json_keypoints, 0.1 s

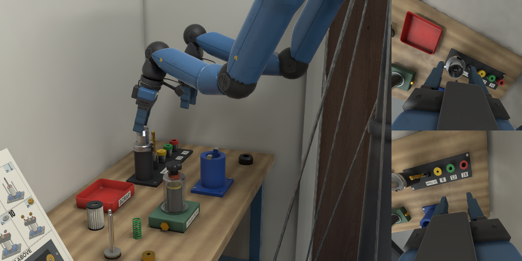R 549 -145 208, 11 2 -99, 9 -100 0, 47. L 597 68 184, 25 11 -96, 39 -92 0, 62. Camera -238 1269 645, 45 -84 -31, -88 -47 -1
{"right": {"points": [534.9, -146.7, 327.1, 545.5, -111.6, 208.0, 551.8, -178.1, 207.7]}, "left": {"points": [566.9, 54.7, 299.9, 612.8, 30.0, 184.3, 581.0, 105.3, 184.5]}}

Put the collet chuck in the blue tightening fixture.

{"right": {"points": [535.0, -146.9, 326.7, 545.6, -111.7, 207.7, 551.9, -178.1, 207.4]}, "left": {"points": [566.5, 55.8, 275.5, 612.4, 30.8, 160.0, 580.9, 106.2, 160.1]}}
